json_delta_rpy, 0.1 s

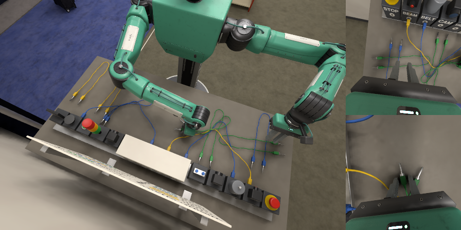R 506 154 18, 4 -25 -97, -98 -20 1, 28. L 466 519 186, 28 0 -96, 0 -100 0, 21. Base. Camera 784 187 819, -38 -13 -91, -37 93 2

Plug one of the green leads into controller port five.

{"right": {"position": {"x": 0.1, "y": 0.4, "z": 0.0}, "grip": 0.00}}
